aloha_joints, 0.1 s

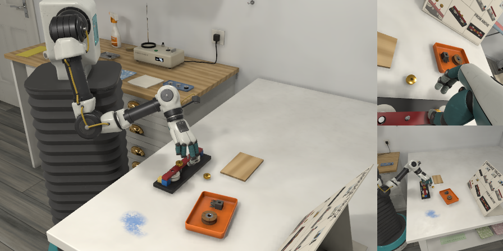R joints 5 15 108 -17 -95 58, 412 -390 83, -1 0 -100, 48 -88 0, 38, tips 15 20 124, 24 73 125, 7 73 125, -10 40 66, -21 39 59. Torso joints 443. Base. Camera 364 -1542 825, 4 88 -47, 100 -4 1
[0.087, 0.263, 1.885, -0.303, -1.654, 1.008, 0.40, 0.015, 0.020, 0.124, 0.024, 0.073, 0.125, 0.007, 0.073, 0.125, -0.010, 0.040, 0.066, -0.021, 0.039, 0.059, 0.443, 0.000, 0.000, 0.000]

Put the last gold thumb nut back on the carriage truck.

[0.061, 0.318, 1.911, -0.192, -1.572, 0.907, 0.40, 0.015, 0.020, 0.124, 0.024, 0.074, 0.125, 0.007, 0.073, 0.125, -0.010, 0.040, 0.066, -0.021, 0.039, 0.059, 0.443, 0.000, 0.000, 0.000]
